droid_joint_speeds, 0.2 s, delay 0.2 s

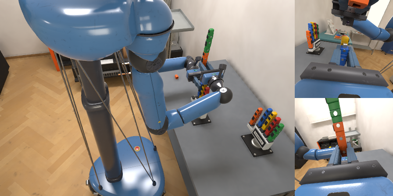R joints -8 2 107 89 -82 108, 437 56 1122, 0 100 2, 100 0 0, 22. L joints 4 1 87 91 -94 87, 437 17 1007, -1 -100 1, -100 1 -2, 23. Torso joints 750. Base. Camera -36 -731 1770, 15 68 -72, 98 -22 1

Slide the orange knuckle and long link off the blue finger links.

[0.00, 0.01, -0.01, 0.00, 0.00, 0.00, 1.00, 0.00, 0.02, -0.06, 0.00, 0.00, -0.04, 1.00, 0.000, 0.000, 0.000, 0.00]
